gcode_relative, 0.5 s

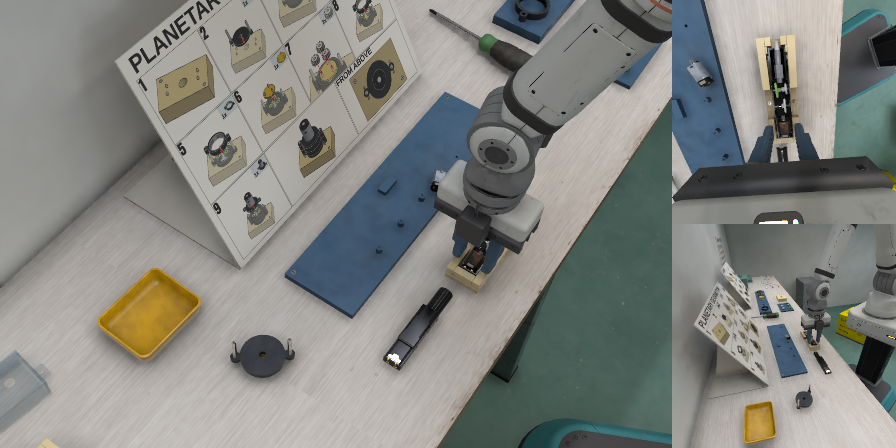R 429 -106 37, 0 0 -100, -90 44 0, 30. Base. Camera 529 542 955, 6 -58 -81, -99 -15 3

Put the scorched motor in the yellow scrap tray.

G91 G1 X-0.8 Y0.0 Z-4.5 A0.0 B0.0 C0.5 S21.7
